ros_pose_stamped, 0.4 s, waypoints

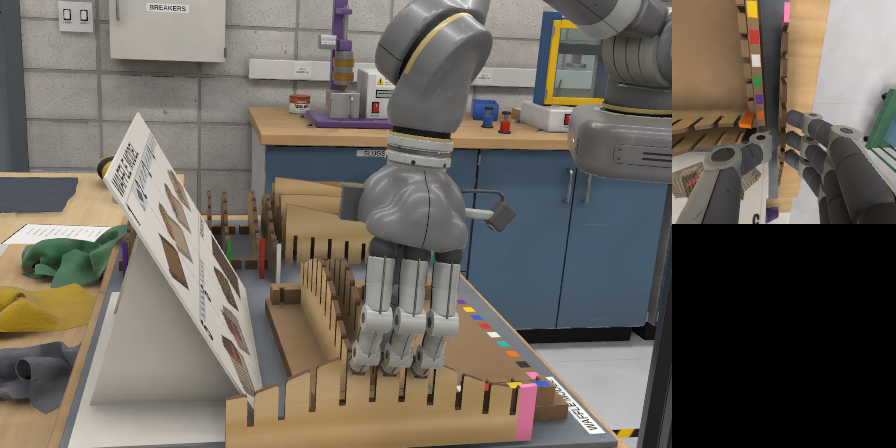R 359 668 117, 6 11 -99, -38 92 8, 3, tips 0 -15 176, 30 11 178, 0 11 178, -30 11 178. Base. Camera 275 1353 428, 19 -94 -27, -98 -21 5
pose: {position: {x: 0.3592, y: 0.6683, z: 0.1172}, orientation: {x: -0.192, y: 0.979, z: 0.048, w: 0.040}}
gripper: {position: 0.0029}
thumb: {thumb_x: 0.0000, thumb_y: -0.0152, thumb_z: 0.1763}
index: {index_x: 0.0303, index_y: 0.0107, index_z: 0.1784}
middle: {middle_x: 0.0000, middle_y: 0.0110, middle_z: 0.1783}
ring: {ring_x: -0.0303, ring_y: 0.0114, ring_z: 0.1783}
base: {forward: 0.0000, left: 0.0000, turn_left: 0.000}

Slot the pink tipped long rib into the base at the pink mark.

pose: {position: {x: 0.3593, y: 0.6688, z: 0.1908}, orientation: {x: -0.191, y: 0.979, z: 0.048, w: 0.040}}
gripper: {position: 0.0000}
thumb: {thumb_x: 0.0000, thumb_y: 0.0141, thumb_z: 0.1605}
index: {index_x: 0.0303, index_y: -0.0033, index_z: 0.1714}
middle: {middle_x: 0.0000, middle_y: -0.0030, middle_z: 0.1713}
ring: {ring_x: -0.0303, ring_y: -0.0036, ring_z: 0.1713}
